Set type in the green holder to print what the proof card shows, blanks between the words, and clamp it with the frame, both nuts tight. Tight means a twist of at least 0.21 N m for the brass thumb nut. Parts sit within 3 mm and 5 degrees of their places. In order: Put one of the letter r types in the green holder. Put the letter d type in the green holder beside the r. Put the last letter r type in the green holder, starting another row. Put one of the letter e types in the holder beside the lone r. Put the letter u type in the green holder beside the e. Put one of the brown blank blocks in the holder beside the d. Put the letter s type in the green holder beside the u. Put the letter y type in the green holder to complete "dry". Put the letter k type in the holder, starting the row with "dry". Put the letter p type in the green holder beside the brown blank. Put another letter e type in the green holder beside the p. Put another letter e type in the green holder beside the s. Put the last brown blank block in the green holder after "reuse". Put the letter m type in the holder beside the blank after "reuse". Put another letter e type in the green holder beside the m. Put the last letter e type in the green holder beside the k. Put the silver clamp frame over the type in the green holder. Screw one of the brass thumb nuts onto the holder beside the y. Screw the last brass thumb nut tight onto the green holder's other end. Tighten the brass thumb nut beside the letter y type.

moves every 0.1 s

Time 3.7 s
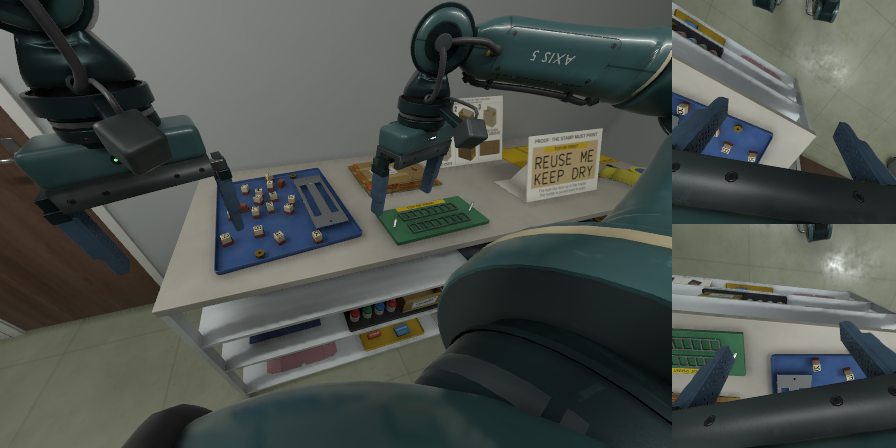C541 R524555334501600499417500444110e596511312 L452547299500600499417500444110e393506252 E466541

hold
B501499498
B502496492
B504491484
B506486475
B508482467
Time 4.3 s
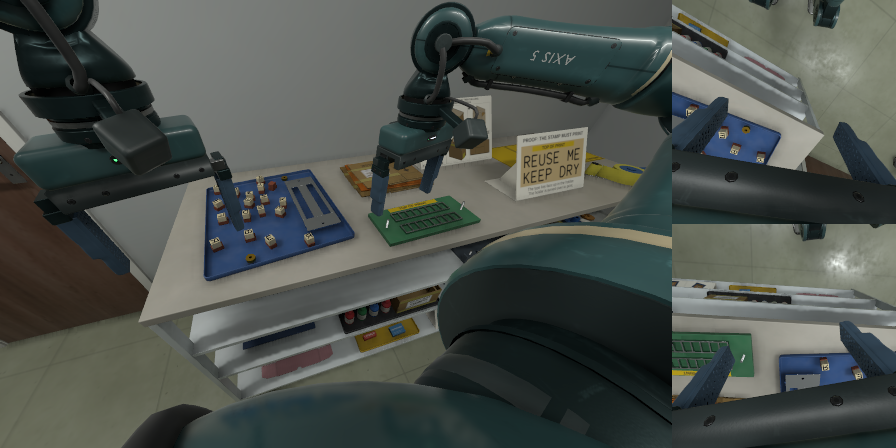C541 R524555334501600500417500444110e596511312 L452547299500600500417500444110e394506252 E466541

B510478460
B511475454
B512471448
B514468442
B515466437
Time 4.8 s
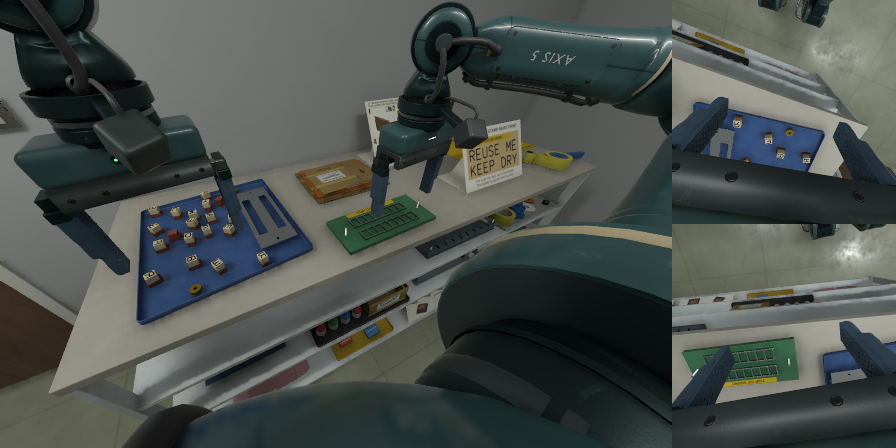C541 R524555334501600500417500444110e596511312 L452547299500600499417500444110e393506252 E466541

B515464433
B515462431
B516460428
B517460428
B517460428
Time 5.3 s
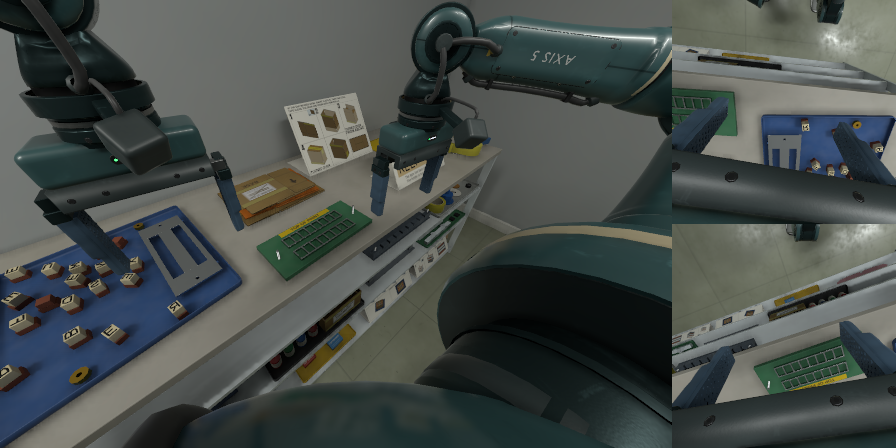C541 R524555334500600499417500444110e596511312 L452547299500600499417500444110e393506252 E466541

B516460428
B515462430
B515463432
B515465436
B514467441
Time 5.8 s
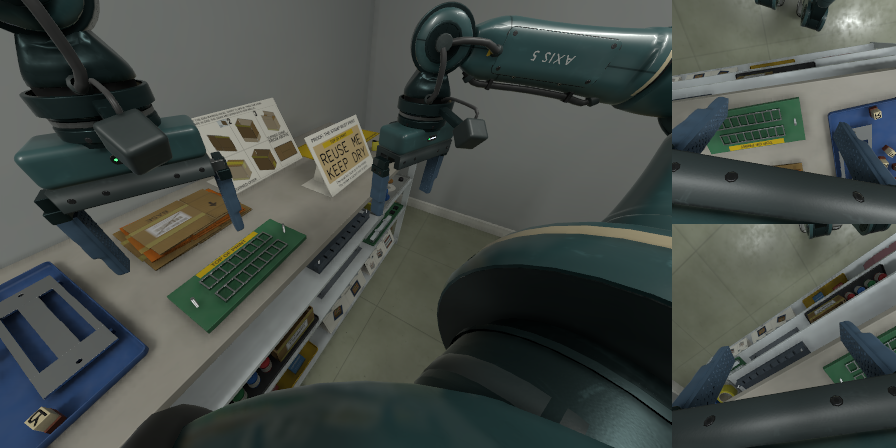C541 R524555334500600499417500444110e596511312 L452547299500600499417500444110e393506252 E466541

B513471447
B511474452
B510478459
B508482466
B506486475
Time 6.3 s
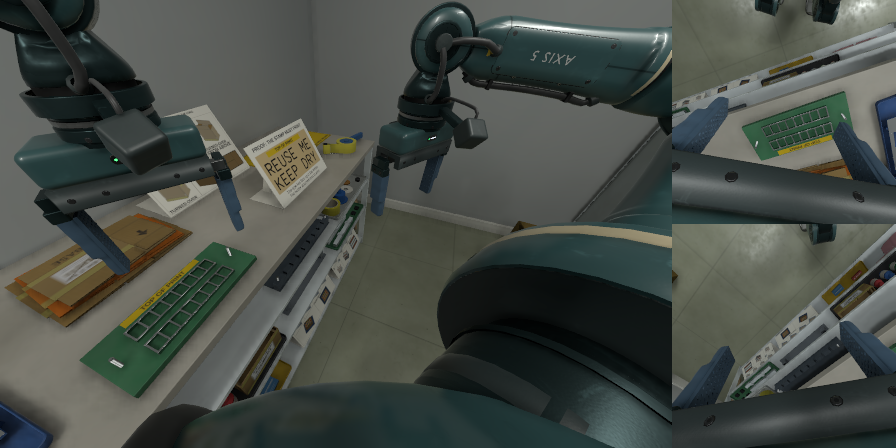C541 R524555334500600499417500444110e595511312 L452547299500600499417500444110e393506252 E466541

B505490482
B503495491
hold
hold
hold
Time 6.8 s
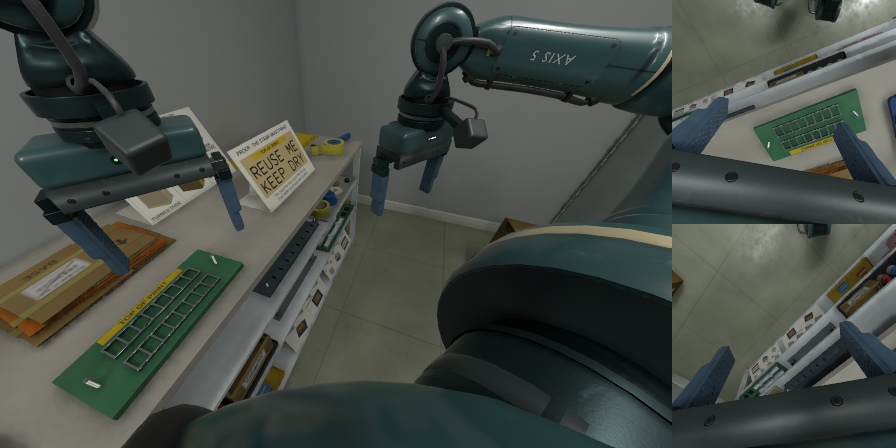C541 R524555334501600499417500444110e596511312 L452547299500600499417500444110e393506252 E466541

hold
hold
hold
hold
E507500
E526499
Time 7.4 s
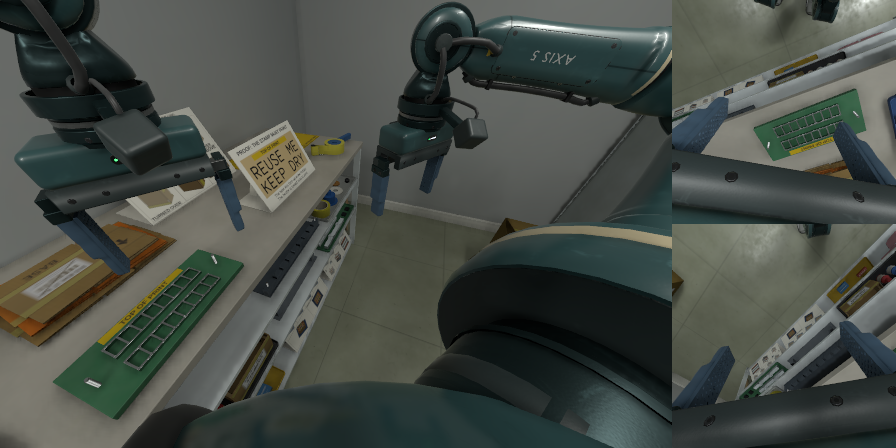C541 R525555334501600499417500444110e596511312 L452547299500600499417500444110e393506252 E466541

E555498
E588497
E617496
E640495
E654495
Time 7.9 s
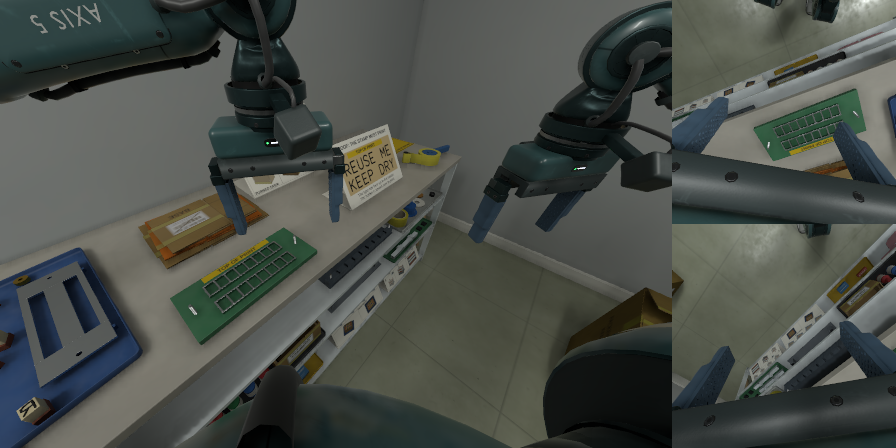C540 R561556315500600499402500479110e619511268 L481547310500600499402500479110e409506288 E488540

E657494
E650495
E632495
E606496
E573497
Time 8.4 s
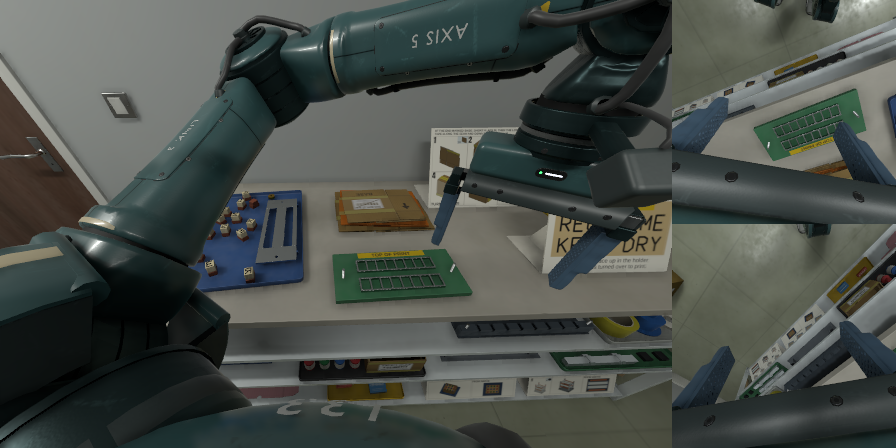C538 R602556237500600499419500559110e606512162 L544547293500600500419500559110e480507332 E536538

hold
hold
hold
hold
hold
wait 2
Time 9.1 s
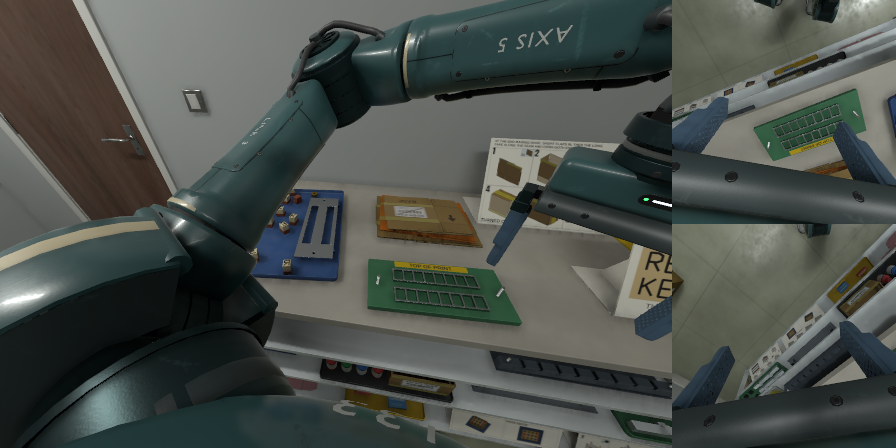C538 R602556222500600499428500570110e595512148 L553548286500600500428500569110e495507333 E544538

L493503504500499500500
L484507509500497500500
L471511518500495500500
L460515526500493500500
L452519531500492500500
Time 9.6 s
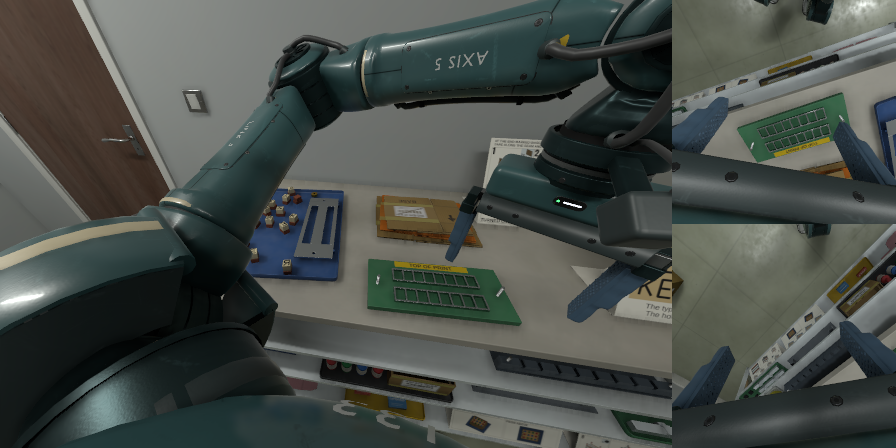C538 R602556222499600499428500570110e595512148 L544551291500600500425500566110e483510341 E544538

L449521532500491500500e441516522
L448521533500491501500e436517517
L447520533500491501500e434520511
L447520533500491501500e432524505
L447521533500491501500e430524497
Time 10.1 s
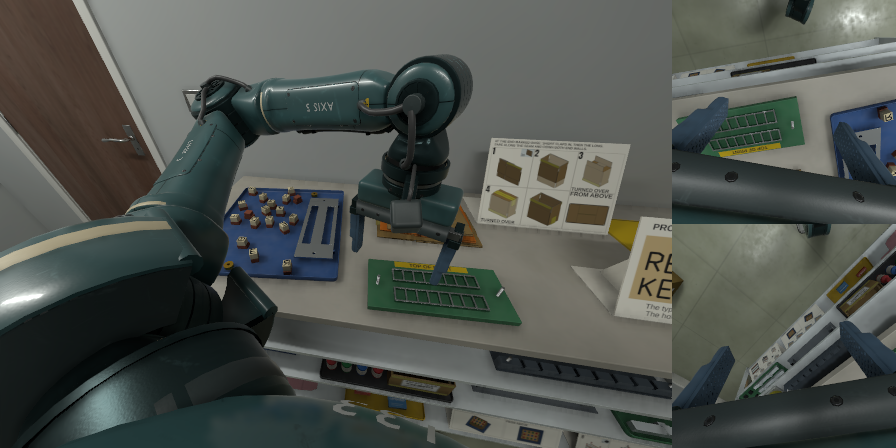C538 R602556222499600499428500570110e595512147 L517562309500600500415500552110e449521349 E544538

L448521533500491501500
L449521533500491500500
L449520533500491501500
L448519533500490501500
L449519532500491501500
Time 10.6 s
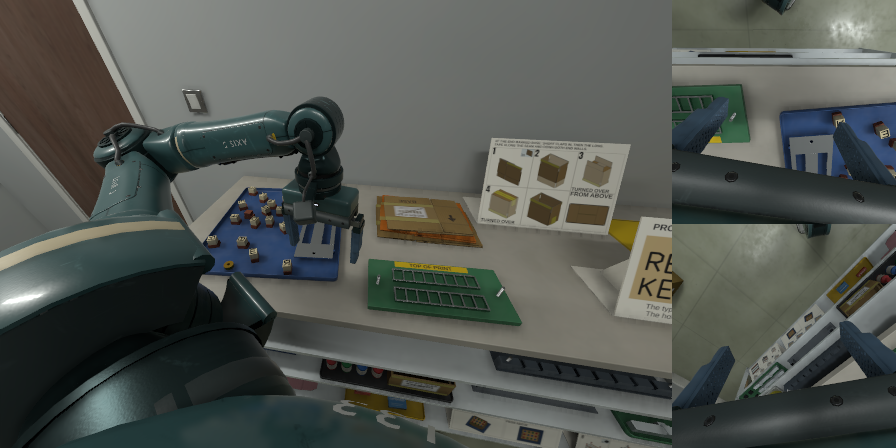C538 R602556222499600499428500570110e595512147 L488574328500600499407501536110e413535338 E544538

L449520533501491501500
L448521534501491500500
L448520534500491500500e465514457
L447519534500491501500e472513461
L449519533501491501500e480510467
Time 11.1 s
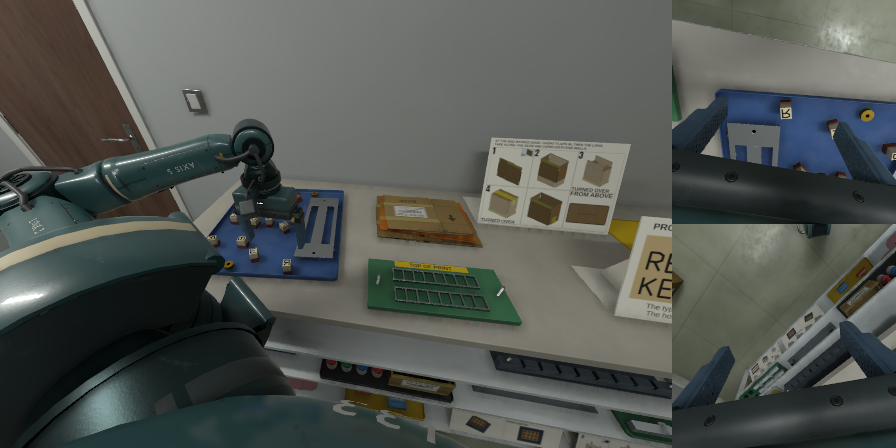C538 R602556222499600499428500570110e595512148 L463583344500600499402501521110e392543315 E544538

L449520533501491501500e484507471
L448520533500491500500
L447520534500490500500
L448519534501491501500e495501489
L448519534501491501500e498502495
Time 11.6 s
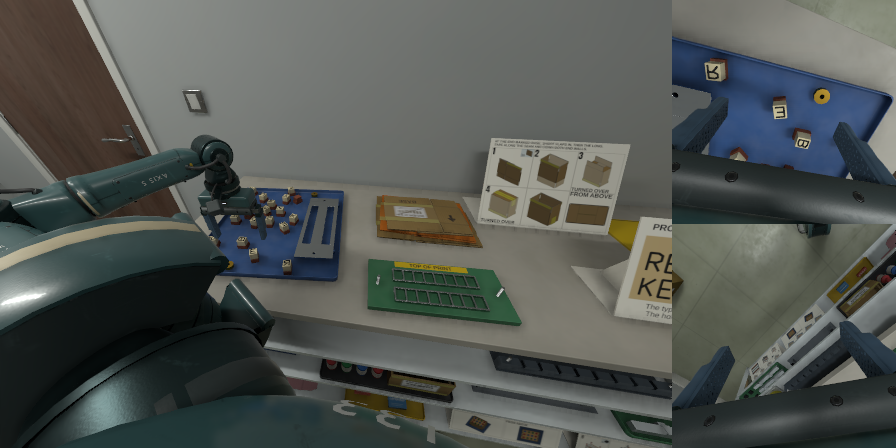C538 R602556222499600499428500570110e595512147 L432595363500600499400500503110e386545304 E544538

L448519534501491500500e501501502
L448520535501491500500e503500507
L450521535501491501460e506500514
L454521533501491501460e508499518
L459521528501492500460e509499519
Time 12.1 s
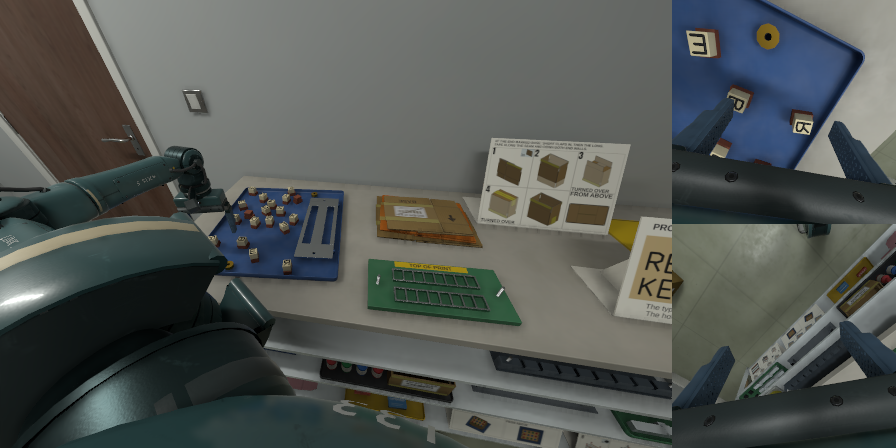C538 R602556222500600499428500570110e595512147 L405606380500600499401500487095e388545308 E544538

L473520518501495500460
L488518510501498501460
L498511504501500501463
hold
hold
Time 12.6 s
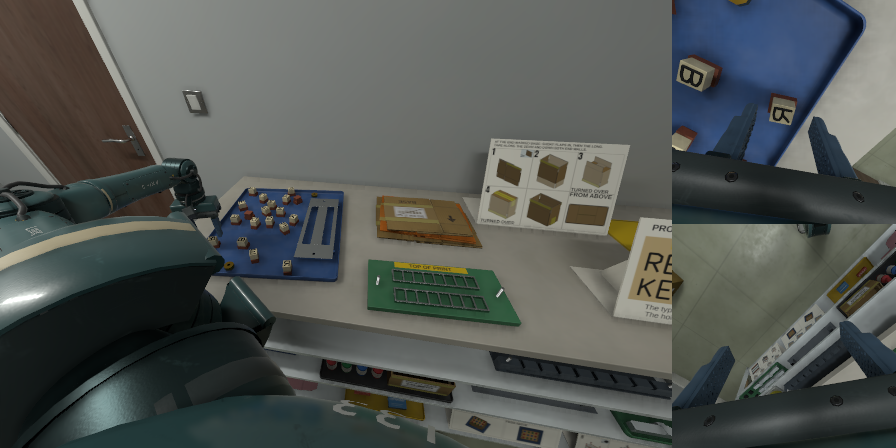C538 R602557222499600499428500570110e595512147 L398614385500600499402500482054e390545312 E544538

hold
hold
hold
L501504501
L501508501
L501511501
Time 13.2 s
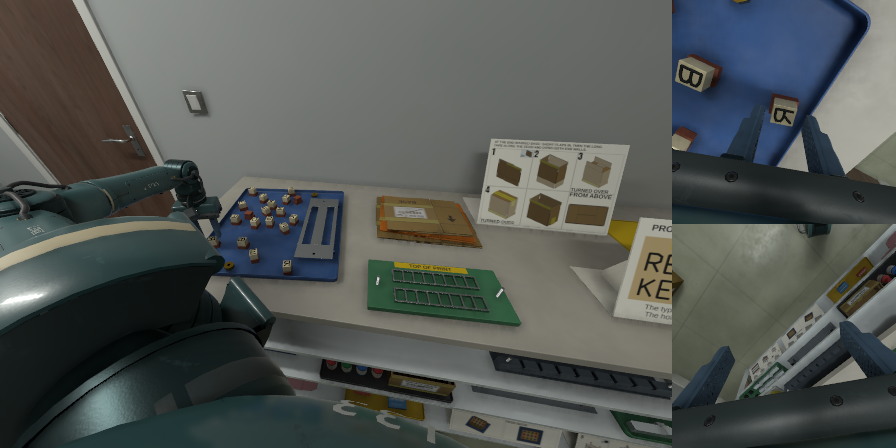C538 R602557222500600499428500570110e595512147 L398616386500600499402500482040e390545312 E544538

L501512501
L501512500
L500509500
L500505499
hold
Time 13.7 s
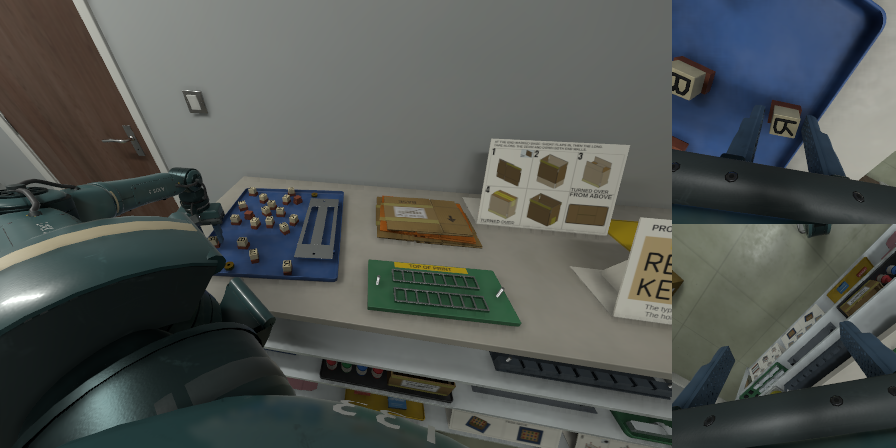C538 R602557222500600499428500570110e595512147 L399621386500600500402500482040e391545314 E544538

hold
L499500500500499500471
hold
hold
hold
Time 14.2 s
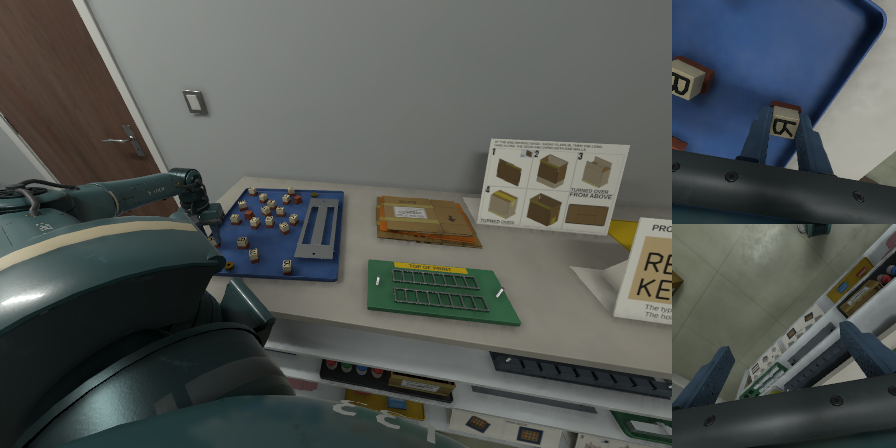C538 R602557222500600499428500570110e595512147 L398621386500600500402500481025e391545313 E544538

hold
hold
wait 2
L501492500
L502482500
L508468497500498500500e495502491
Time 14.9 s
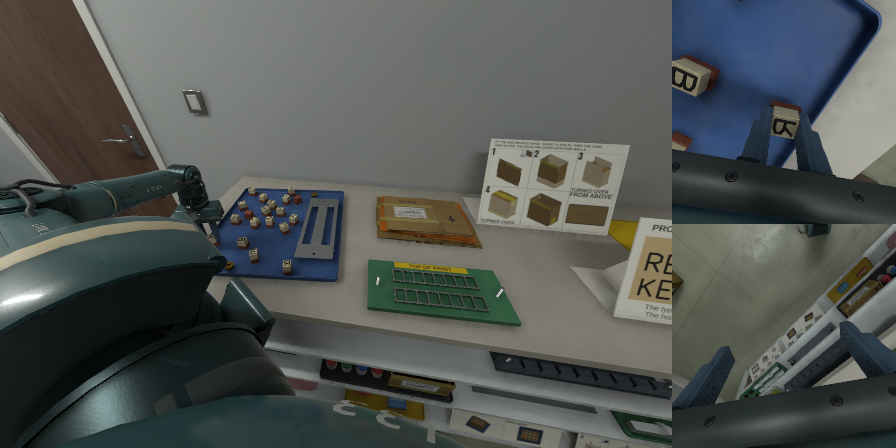C538 R602557222500600499428500570110e595512147 L399619386500600500402500481024e390545313 E544538

L519460493501496500500e494504490
L536467487501491500500
L552481482502488500500
L559493480502486501500
L560499479502485500500e501500502
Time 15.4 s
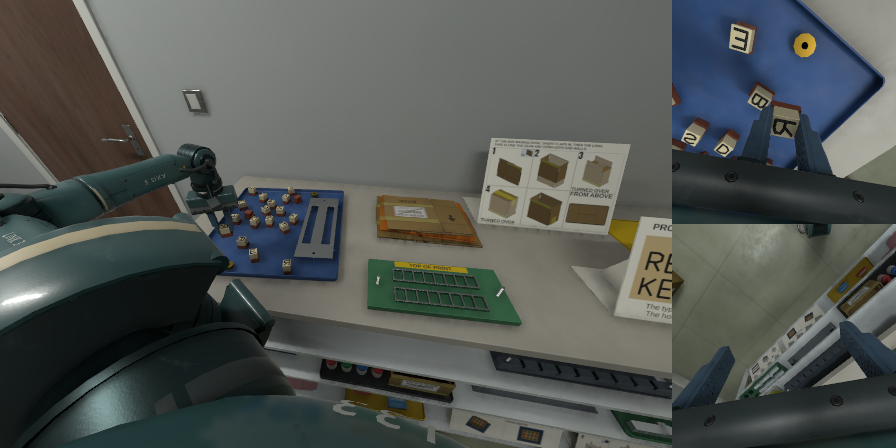C538 R602556222500600499428500570110e595512148 L419603379498600503406500465024e388544308 E544538

L561501479502485500500e504501508
L561500479503485500500e508500515
L562499479503485500500e511497520
L562499479503485500500e515494526
L562499479502485500500e521492532
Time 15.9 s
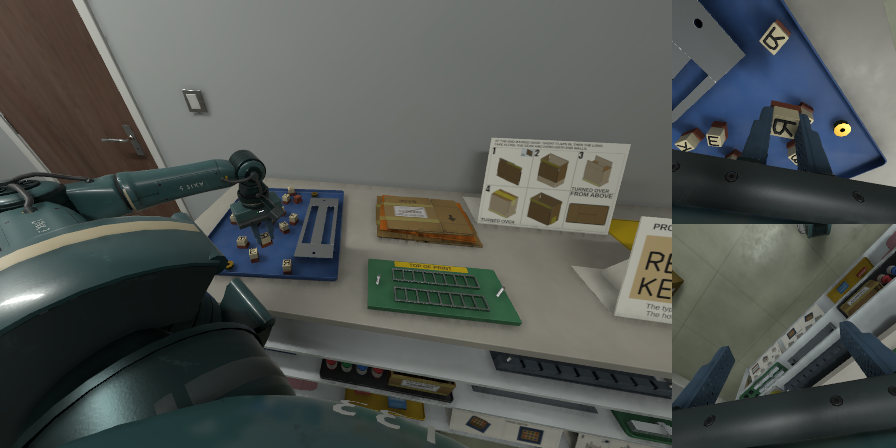C538 R602556222500600499428500570110e595512148 L451603368496600508419502441024e393543317 E544538

L560501478502485500500
L560500478503485500500
L560500478503485500500
L559500479503485500500
L558501479502485500500e553490536
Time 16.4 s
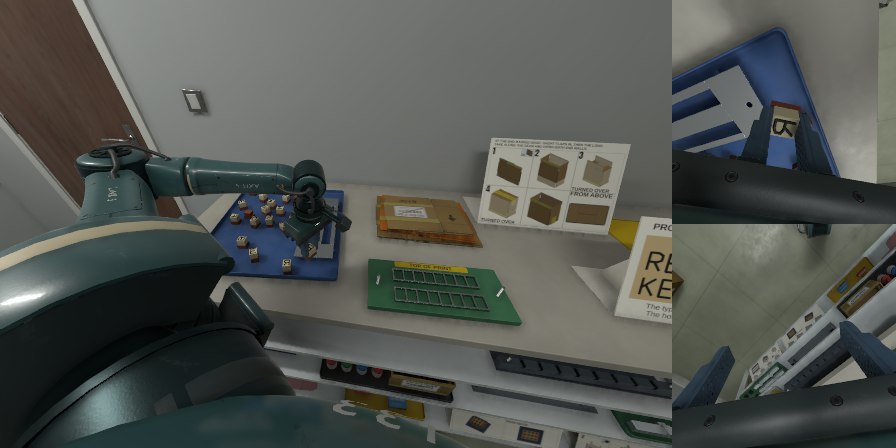C538 R602556222500600499428500570110e595512148 L482603357492599512438504422024e412539337 E544538

L558500479502485500500e558488533
L558499479503485500500
L559498479503485500500
L559498479503485500500
L561499480503485500500
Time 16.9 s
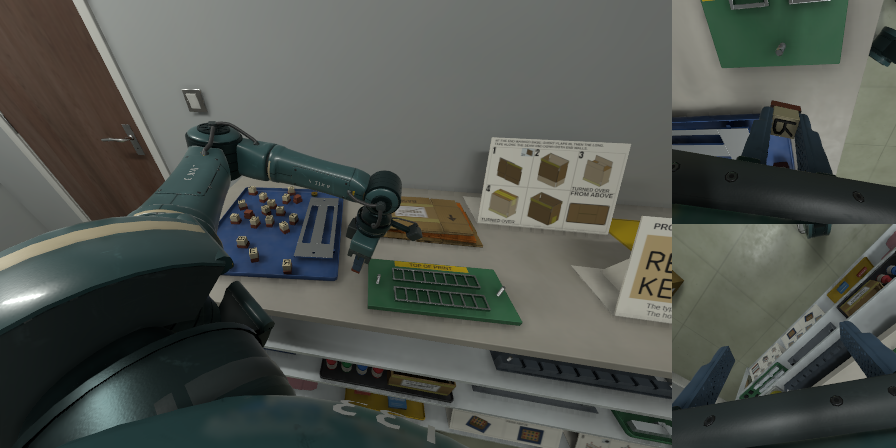C538 R602556222500600499428500570110e595511148 L510602346488598514459508409024e447534350 E544538

L560500479503486500500
L559500480503486500500
L553501482503488500500
L538504487502491499500e541499491
L523505492501494499500e526501493
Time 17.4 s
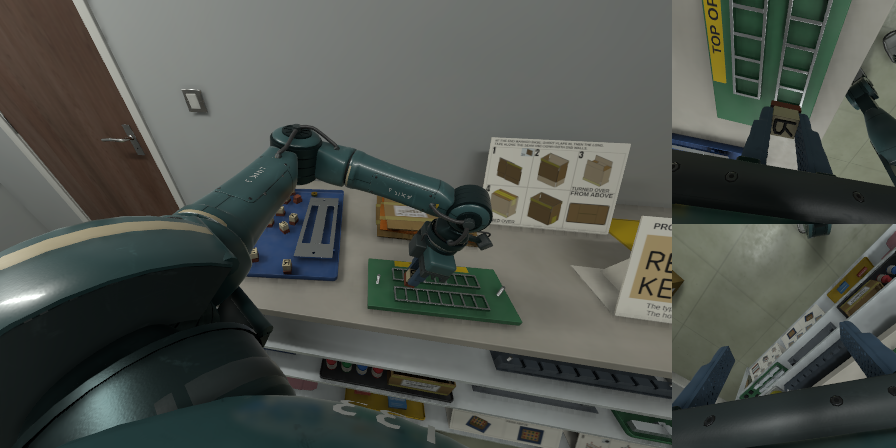C538 R602556222500600499428500570110e595511148 L540603335483597515483512402024e479535348 E544538

L510504498e510501497
L503503500
L500502501
hold
hold
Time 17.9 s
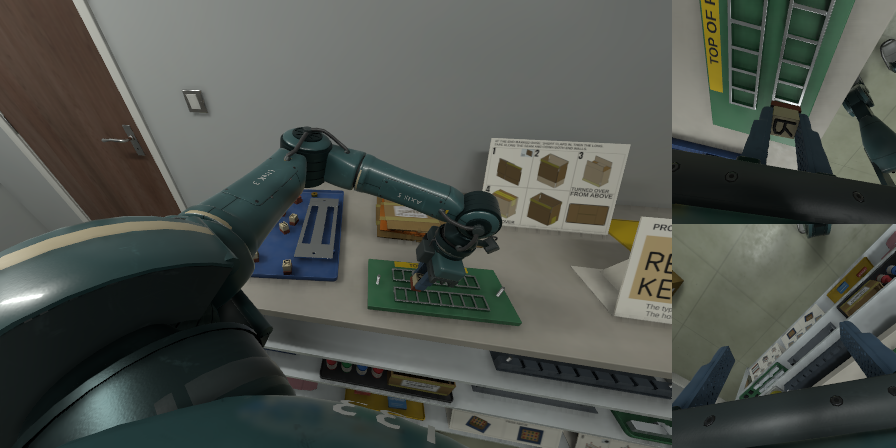C538 R602556222500600499428500570110e595512148 L543605335484598515485513402024e482536347 E544538

L500507502
L500514502
L500518501
L501516500
L500513500
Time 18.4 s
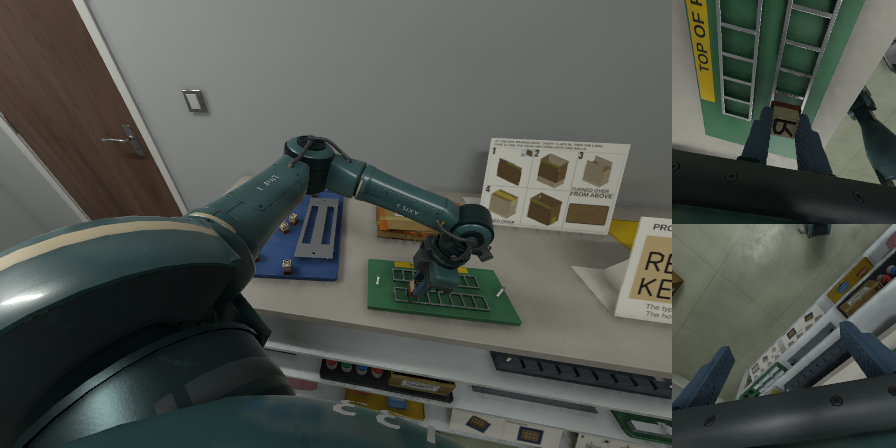C538 R602556222500600499428500570110e595512147 L543612335484597515485513402024e483539347 E544538

L500509500
L500507500
L501505500
L502503498
L503502496499500499500
